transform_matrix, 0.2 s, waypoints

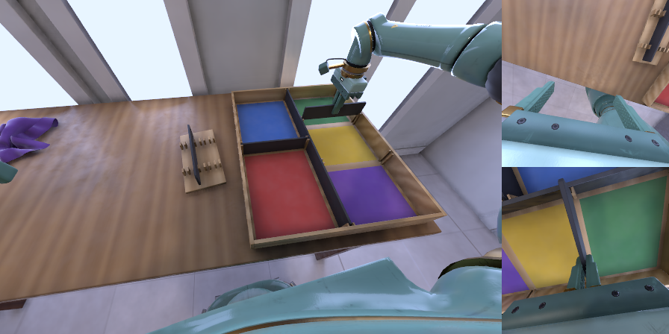R 613 -424 80, 0 0 -100, 99 -11 0, 5. L 380 313 277, 0 0 -100, 0 -100 0, 110. Base. Head -14 55. Camera 195 -17 449, 56 -14 -82, -24 -97 0
right matrix: 0.106 0.994 -0.002 0.613 0.994 -0.106 -0.003 -0.424 -0.003 -0.001 -1.000 0.080; gripper: 0.005
left matrix: 1.000 0.000 0.000 0.380 0.000 -1.000 0.000 0.313 0.000 0.000 -1.000 0.277; gripper: 0.110
base: 0.000 0.000 0.000
head: -0.245 0.961

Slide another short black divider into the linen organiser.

right matrix: 0.103 0.995 0.000 0.613 0.995 -0.103 -0.002 -0.425 -0.002 0.000 -1.000 0.074; gripper: 0.000
